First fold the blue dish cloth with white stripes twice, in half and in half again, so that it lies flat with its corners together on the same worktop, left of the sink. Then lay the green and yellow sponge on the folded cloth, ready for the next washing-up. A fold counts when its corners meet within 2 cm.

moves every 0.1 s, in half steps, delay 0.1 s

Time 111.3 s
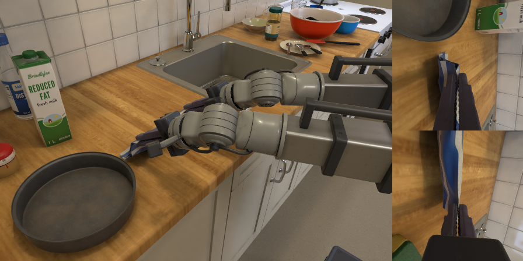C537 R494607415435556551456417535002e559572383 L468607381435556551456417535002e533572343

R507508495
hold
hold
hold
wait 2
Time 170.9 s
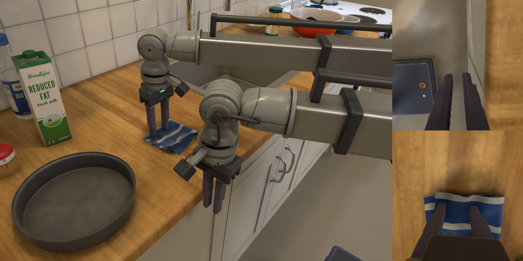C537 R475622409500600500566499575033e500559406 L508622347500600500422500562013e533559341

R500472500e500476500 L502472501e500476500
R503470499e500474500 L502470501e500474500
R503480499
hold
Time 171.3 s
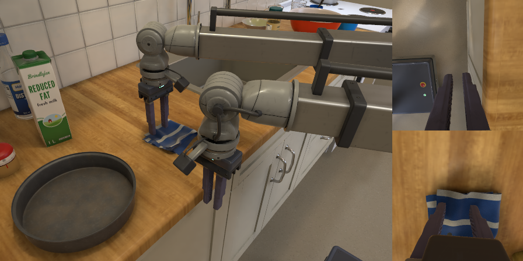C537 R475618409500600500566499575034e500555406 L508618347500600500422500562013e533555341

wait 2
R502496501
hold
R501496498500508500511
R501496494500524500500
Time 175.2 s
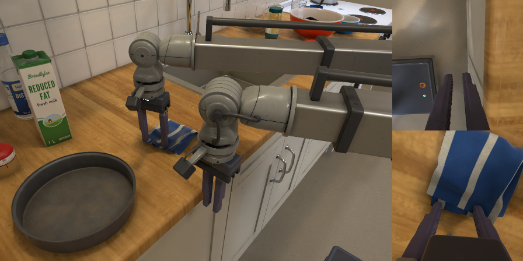C537 R473622398502600499592497461045e497559397 L508622347500600500422500562013e532559341

R502508501 L502508501
R502496501e500498500 L502496501e500498500
hold
R496498503500500500500 L496496503
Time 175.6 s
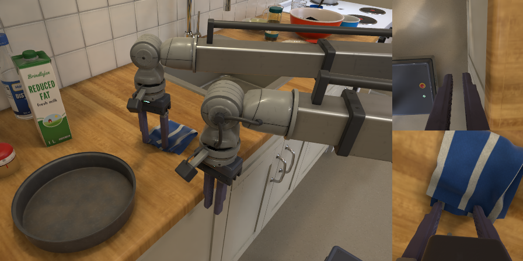C537 R473622398502600499592498461045e497560397 L509622346500600501422499562013e533560341

hold
hold
R499498502498500499500
R499498502498500499505
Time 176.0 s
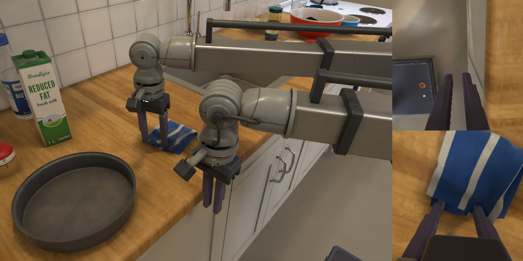C537 R473622398502600499592498461045e497560397 L508622347500600500422500562013e532560341

R502498501
R504498500500500500509
R505498498
R505498498500500500505
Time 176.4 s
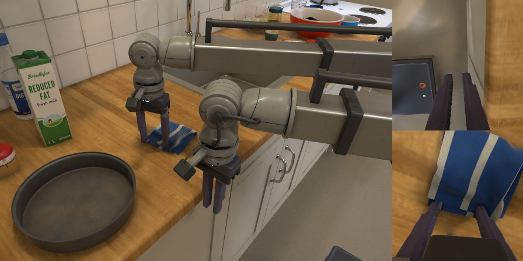C537 R473622398502600499592497461054e497559397 L508622347500600500422500562013e532559341

R505498498
R505498498498500499504
R507498499
R505498498
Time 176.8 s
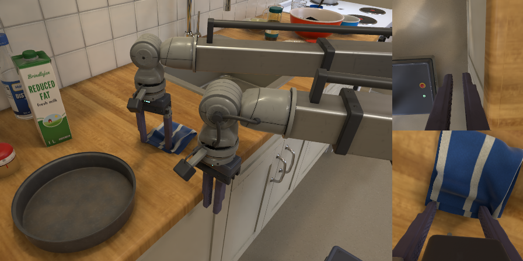C537 R474622397503600499592497461062e498559396 L508622347500600500422500562013e532559341

R505498498
hold
hold
hold
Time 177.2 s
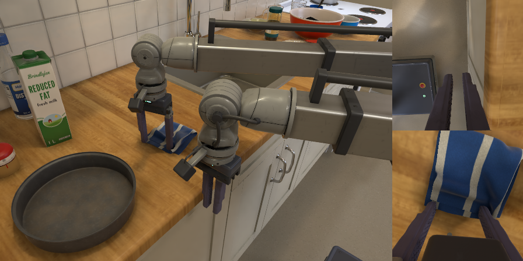C537 R475622397502600499592497461062e498559396 L508622347500600500422500562013e532559341

R503494499 L502494501
R503482499e498484499 L502482501e500484500
R503468499e498470499 L502468501e500470500
R503462502e498464499 L502462501e500464500
R503470502500500500500e500474500 L502470501e500474500
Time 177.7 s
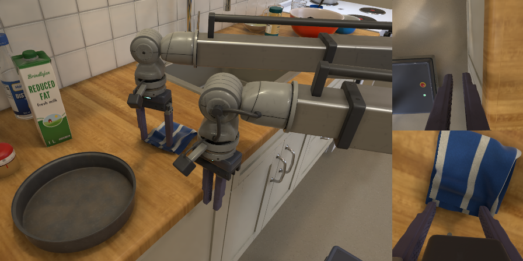C537 R475618397503600498592497461062e498555396 L508618347500600500422500562013e533555341

hold
hold
hold
R510498510500504500460
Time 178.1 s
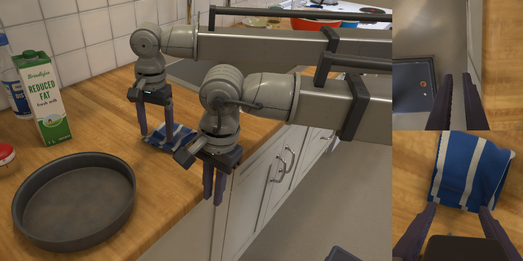C537 R475616397503600498592497461062e498553396 L508616347500600500422500562013e532553341

R518496521502508501460
R528496536502514501460
R532496541501516503500
R531496538499516502500
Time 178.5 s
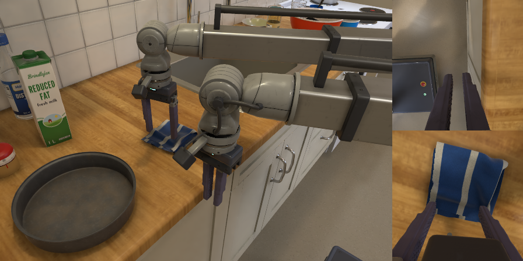C537 R478616402502600499589497455062e501553399 L508616347500600500422500562013e532553341

R526496531500512500500
R515498518
hold
R502498501502500501465
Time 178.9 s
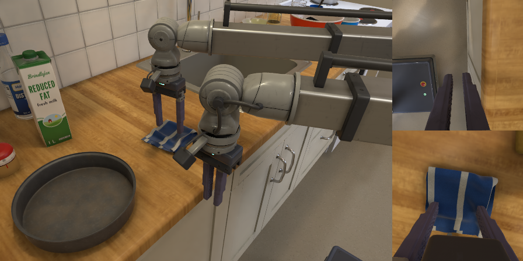C537 R482616407502600499586498449051e506553405 L508616347500600500422500562013e532553341

hold
hold
hold
hold
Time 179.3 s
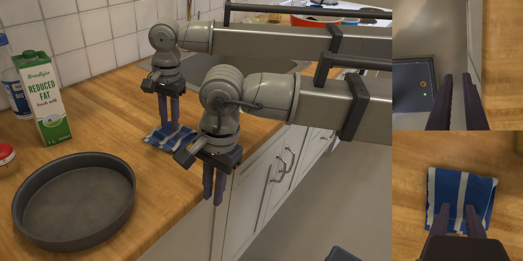C537 R482616407502600500586498449020e506553404 L508616347500600500422500562013e532553341

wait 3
L502498501
R502500501 L502500501
hold
R502502501 L502502501
R502504501 L502504501
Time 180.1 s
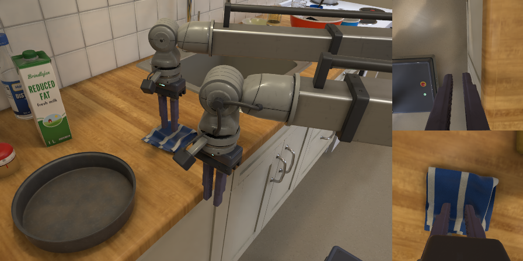C537 R482617407502600500586498449020e506554404 L508617347500600500422500562013e532554341

R502506501 L502506501
R502506501 L502506501
R503506499 L502506501
R503506499 L503506499
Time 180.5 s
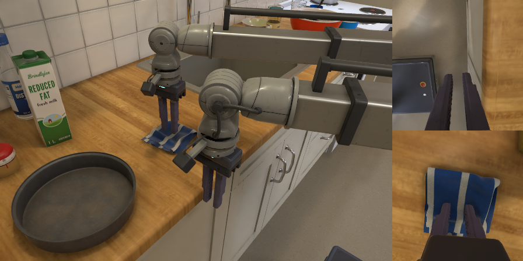C537 R482618407502600500586498449020e506556404 L508618347500600500422500562013e532556341

R502506501 L503506499
R502508501 L502508501
R502508501 L502508501
R502508501 L502508501
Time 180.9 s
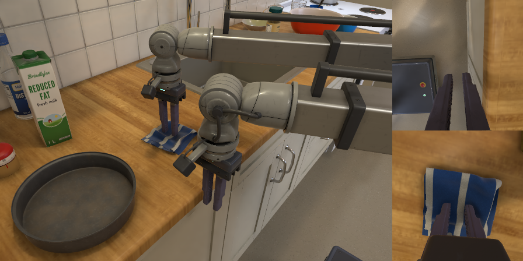C537 R482620407502600500586498449020e506557404 L508620347500600500422500562013e533557341

R502508501 L502508501
R502508501 L502508501
R502508501 L502508501
R502508501 L502508501
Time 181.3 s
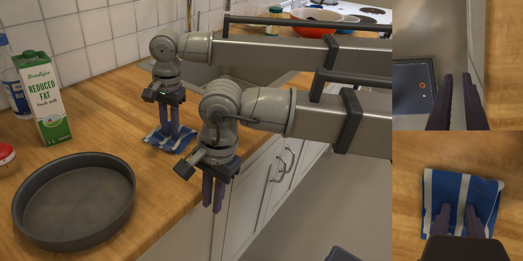C537 R482622407502600500586498449020e506559404 L508622347500600500422500562013e532559341

R502496501e500500500 L502496501e500500500
L499496502
hold
hold
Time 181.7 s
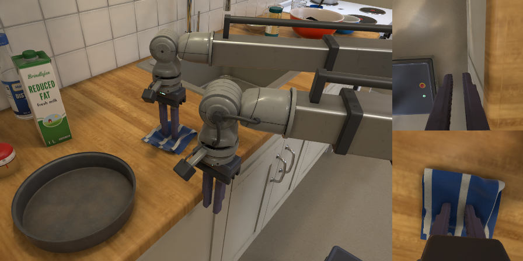C537 R482622407501600500586499449020e506559404 L508622347500600500422500562013e533559341

R502498501
hold
hold
R502500501 L502500501
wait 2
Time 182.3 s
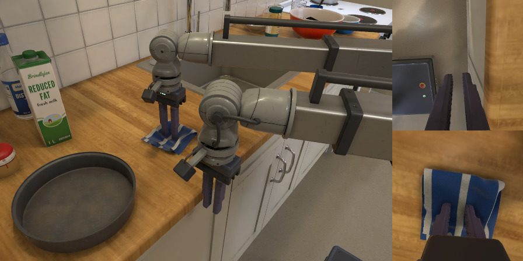C537 R482622407501600500586499449020e506560404 L508622347500600500422500562013e533560341

hold
R504498500498500499507
R508498498498500499515
R510498494
R513498493499500497522
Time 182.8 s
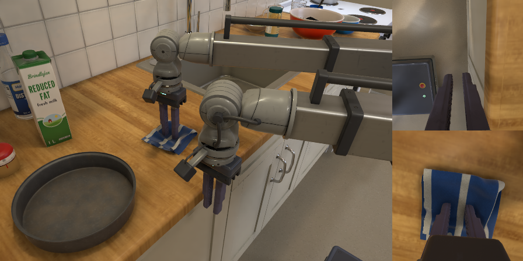C537 R483622407501600499586499449020e507560404 L508622347500600500422500562013e533560341

R510500494
R506500497498500499514
R506500497
R505500498498500499509
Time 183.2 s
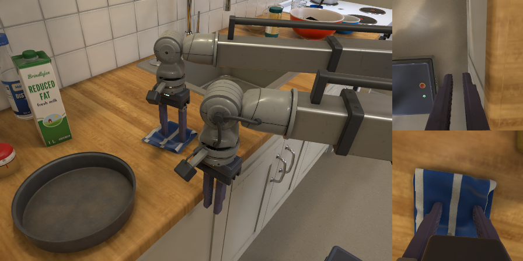C537 R485622405501600499586499449049e509560403 L508622346500600501422500562013e533560341

R506500497
R504500497
R503500499500500500500
R503500499502500501500
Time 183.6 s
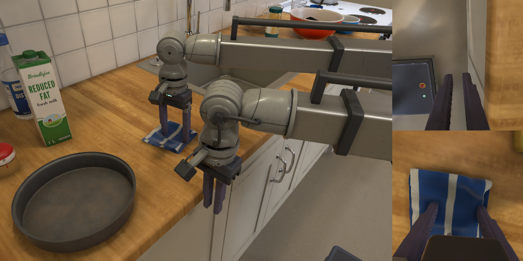C537 R486622405501600499586499449056e510560402 L508622347500600500422500562013e533560341

hold
R503500499500500500500
hold
hold
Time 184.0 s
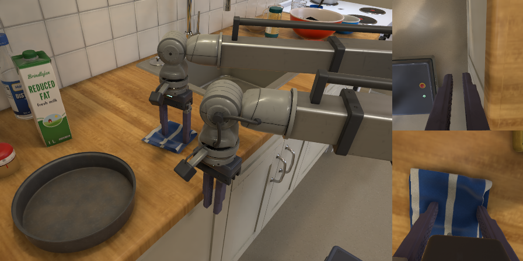C537 R486622405500600500586500449056e511560402 L508622347500600500422500562013e533560341

R503494499 L499494502
R503482499e505482498 L499480502e500482500
R503464499e505466498 L499464502e500466500
R502448501e503454499 L502448501e500454500
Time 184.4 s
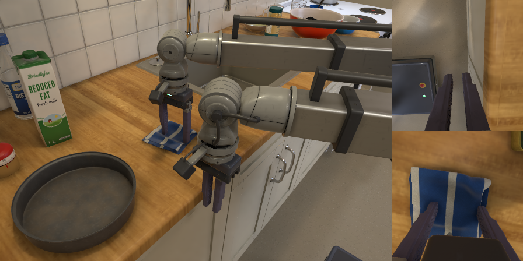C537 R486620404500600500586500449057e511557402 L508620347500600500422500562013e532557341

R503446502e502450501 L503446499e500450500
R502454501e502456501 L502454501e500456500
R502472501e502474501 L502472501e500474500
hold
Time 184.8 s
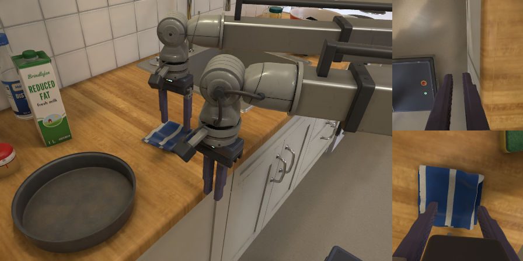C537 R486611404500600500586500449057e511549402 L508611347500600500422500562013e532549341

hold
R505498503500490500523
R509498505500480500500
R514498508500470500500
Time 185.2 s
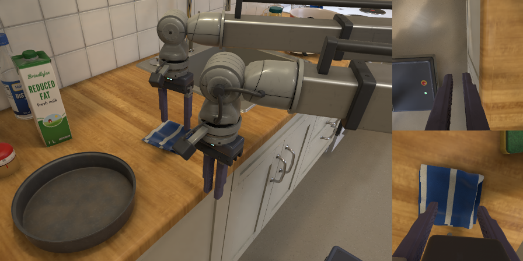C537 R487611405500600500589500455057e512548402 L508611347500600500422500562013e532548341

R516498509500464500500
R516498509500460500500
R516498509499460502500
R516498509499460502500
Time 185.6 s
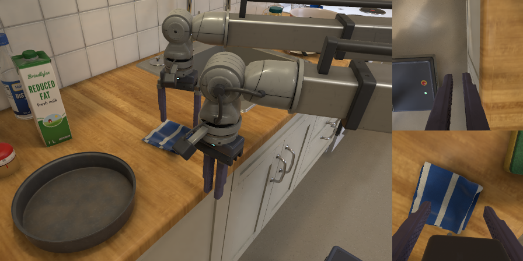C537 R489611406500600500597500476080e514548403 L508611347500600500422500562013e532548341

R517498510500460500500
R516498509500460500500
R516498509500460500500
R516498509500460500500
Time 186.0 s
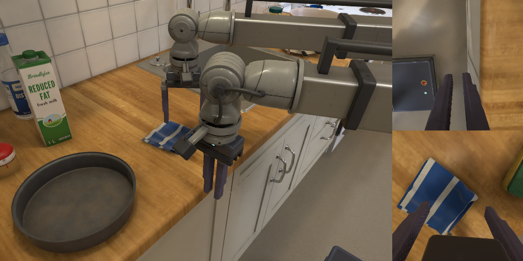C537 R492611408500600500600500507080e518548405 L508611347500600500422500562013e532548341

R515498511500460500500
R515498511500460500500
R516498509500460500500
R517498507500460500500
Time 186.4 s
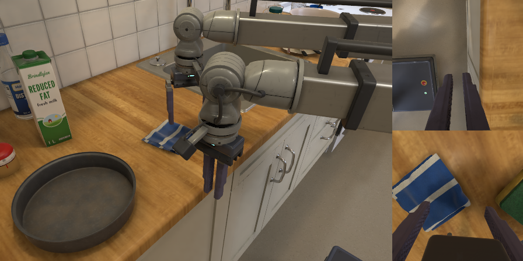C537 R495611410500600500595500531080e519548406 L508611347500600500422500562013e532548341

R515498506500460500500
R514498508500460500500
R516498509500460500500
R517498507500460500500
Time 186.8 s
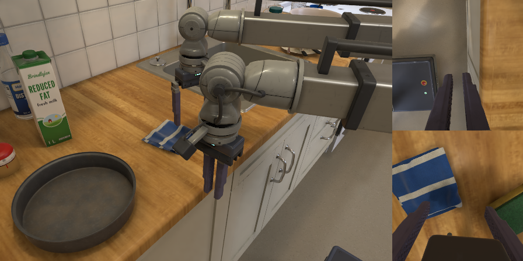C537 R498611411500600500580500559080e523548408 L508611347500600500422500562013e532548341

R518498505500460500500
R517498507500460500500
R516498509500460500500
R516498509500460500500
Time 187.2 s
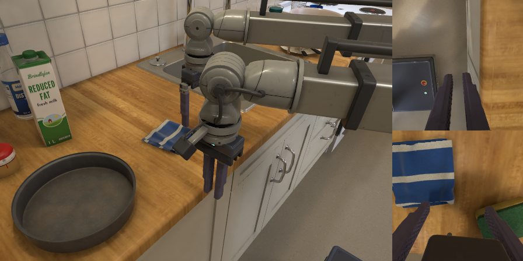C537 R500611412500600500563500577080e525548409 L508611347500600500422500562013e532548341

R516498509500460500500
R516498509500460500500
R513498510500460500500
R514498508500460500500
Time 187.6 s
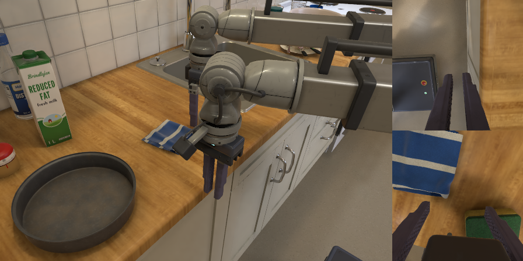C537 R503611414500600500536500593080e528548410 L508611347500600500422500562013e532548341

R516498509502460501500
R516498509502460501500
R515498511500462500500
R515498511500460500500
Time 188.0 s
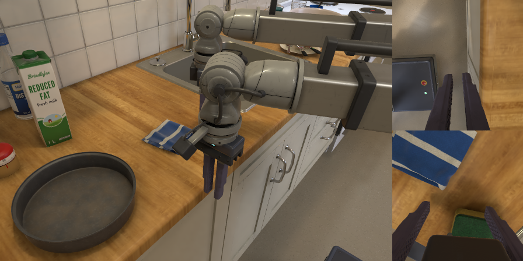C537 R506611416500600501512499599080e530548411 L508611347500600500422500562013e532548341

R516498509500460500500
R517498507500460500500
R516498509500460500500
R517498510500460500500
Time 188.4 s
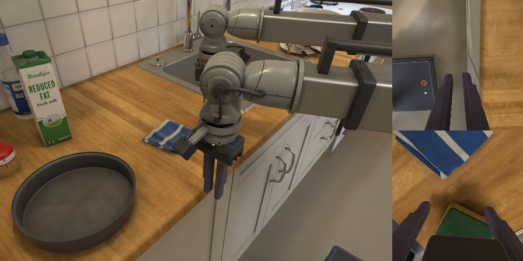C537 R509611417500600500484500599080e533548412 L508611347500600500422500562013e532548341

R517498510500460500500
R517498510500460500500
R516498509500460500500
R514498508500460500500
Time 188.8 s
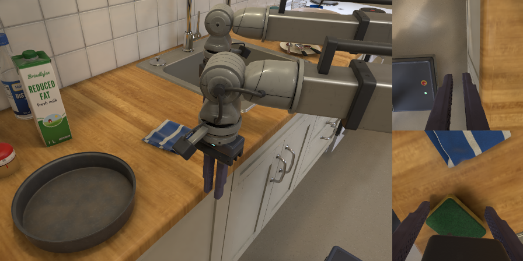C537 R512611419500600500457500590080e536548414 L508611347500600500422500562013e532548341

R514498508500460500500
R514498508500460500500
R516498509500460500500
R516498509500460500500
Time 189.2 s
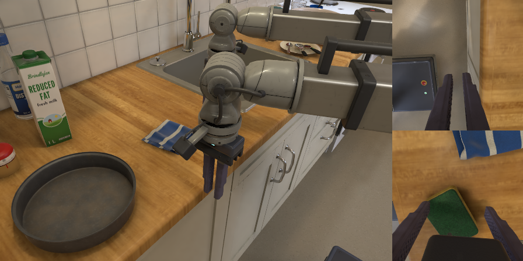C537 R514611421500600500431500573080e539548416 L508611347500600500422500562013e532548341

R515498511500460500500
R513498510500460500500
R514498508500460500500
R517498507500460500500
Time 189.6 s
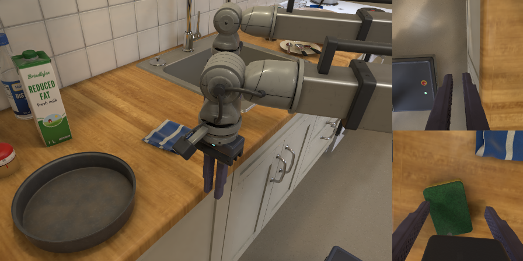C537 R517611423500600500416500554080e541548417 L508611347500600500422500562013e532548341

R517498507500462500500
R514498508500468500500
R510498506500474500500
R507498504500484500500
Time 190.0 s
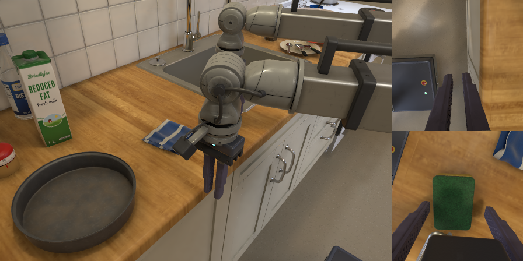C537 R520611424500600500404500529080e544548418 L508611347500600500422500562013e532548341

hold
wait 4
R500498500
hold
hold
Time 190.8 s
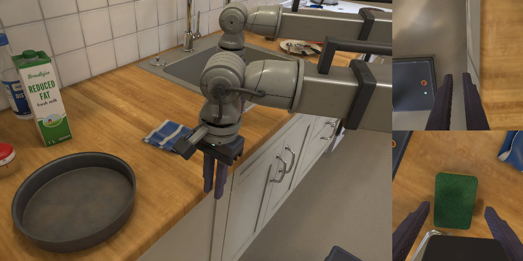C537 R520611424500600500404500527080e544548418 L508611347500600500422500562013e532548341

hold
R508498502500502500500
R512498502500504500500
R512498502
hold
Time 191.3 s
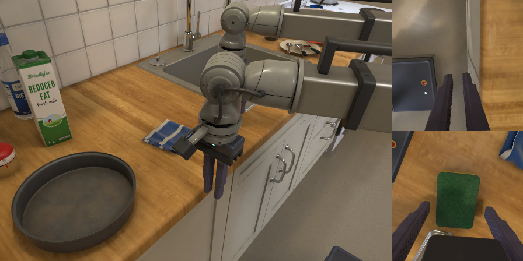C537 R521611424500600500404500528080e546548418 L508611347500600500422500562013e532548341

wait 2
R502502501 L502502501
R502516501e502518501 L502516501e500518500
R502532501e502534501 L502532501e500534500
R500542500e502544501 L502542501e500544500
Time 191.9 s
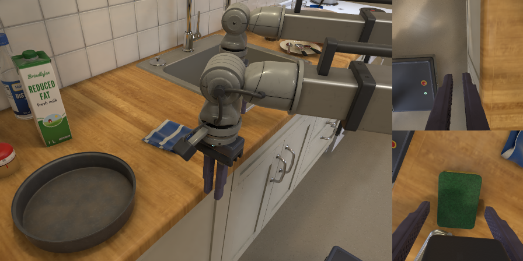C537 R521613425500600500404500528080e546552418 L508613347500600500422500562013e532552341

R500540500e503542499 L502540501e500542500
R500526500e503528499 L502526501e500528500
hold
hold
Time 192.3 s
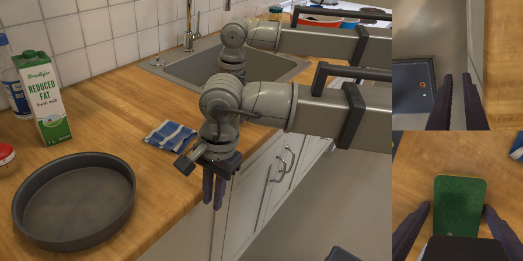C537 R521620425500600500404500528080e546558418 L508620347500600500422500562013e533558341

hold
R503496499499500502470
hold
hold
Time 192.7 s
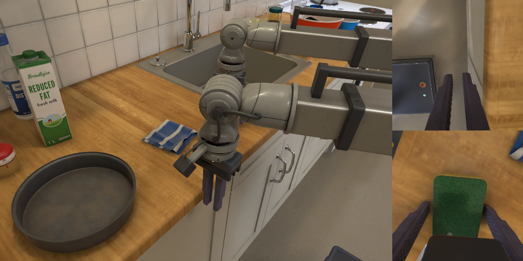C537 R521620424500600500404500528080e546557418 L508620347500600500422500562013e533557341

hold
hold
hold
hold
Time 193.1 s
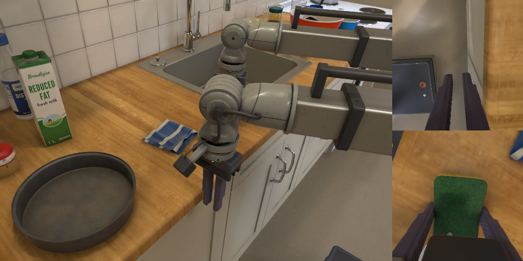C537 R521620424499600500404500528053e546557418 L508620347500600500422500562013e533557341

hold
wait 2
R502492501 L500492500
R502480501e498482499 L500478500e500482500
R502462501e498466499 L502462501e500466500
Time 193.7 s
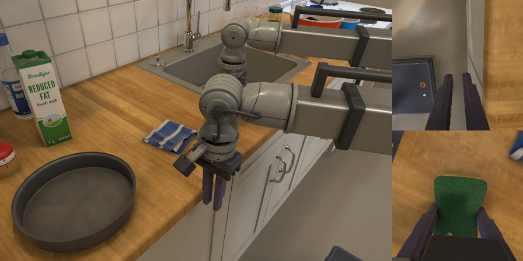C537 R521620424499600500404500528052e546557418 L508620347500600500422500562013e532557341

R502452501e498456499 L502452501e500456500
R502452501e498454499 L502452501e500454500
R502464501e498466499 L502464501e500466500
hold
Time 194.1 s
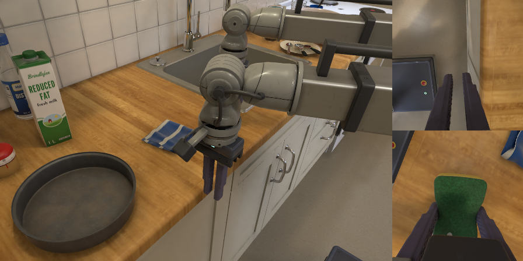C537 R521611424500600500404500528052e546549418 L508611347500600500422500562013e532549341

hold
hold
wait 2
R498498499
R477498492500504500500
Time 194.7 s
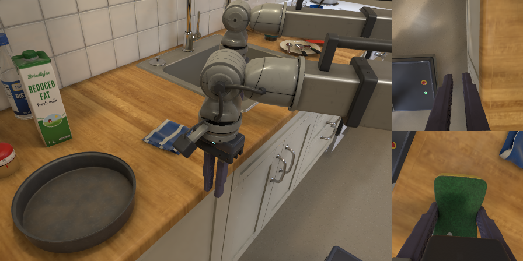C537 R521610424500600500404500528052e546547418 L508610347500600500422500562013e532547341

R433498476500512500500
R381498454500520500500
R349498433500526500500 L500498500
R345498421500526500500
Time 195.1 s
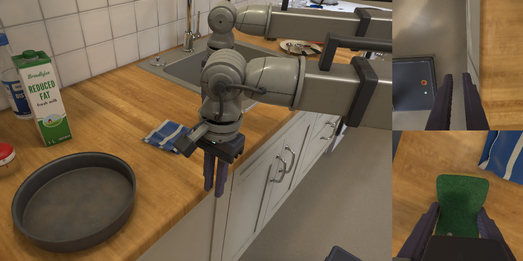C537 R505610418500600500407500537052e526547412 L508610347500600500422500562013e532547341

R370498429500522500500
R421496453499514502500
R470496481
R496496495499502502500
